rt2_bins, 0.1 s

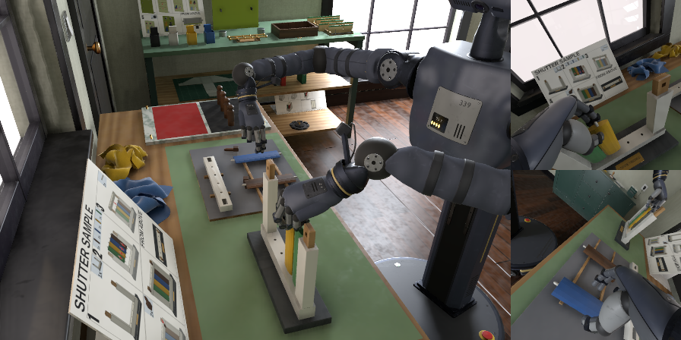R 416 -456 70, -3 -8 -100, 27 96 -8, 56, tips 15 11 124, 24 82 125, 7 82 125, -10 40 66, -22 39 59. L 636 42 183, 0 -32 -95, -94 32 -10, 5, tips 14 -36 124, 23 -56 125, 5 -54 125, -10 -43 56, -22 -41 51. Base. Camera 1043 583 718, -44 -73 -52, -86 52 0

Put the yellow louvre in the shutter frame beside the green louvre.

0 128 128 128 128 128 128 107 128 128 128 128 128 128 128 128 128 128 128 128 128 128 128 128 128 128 128 128 128 255 128 128 128 128 128 128 128 128 128 128 128 128 128 128 128 128 128 128
